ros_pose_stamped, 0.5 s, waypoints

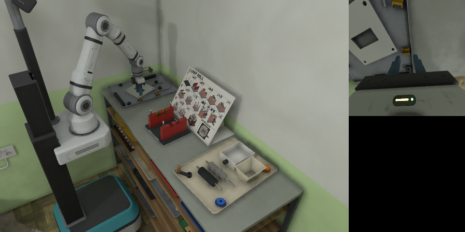R 481 154 79, 0 0 -100, -9 -100 0, 35. Base. Camera -183 -1237 1018, 45 66 -60, 83 -56 0
pose: {position: {x: 0.4812, y: 0.1537, z: 0.0790}, orientation: {x: 0.999, y: -0.043, z: -0.002, w: 0.001}}
gripper: {position: 0.0355}
base: {forward: 0.0000, left: 0.0000, turn_left: 0.000}

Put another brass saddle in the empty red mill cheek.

pose: {position: {x: 0.4819, y: 0.1560, z: 0.0683}, orientation: {x: 0.999, y: -0.043, z: -0.001, w: -0.002}}
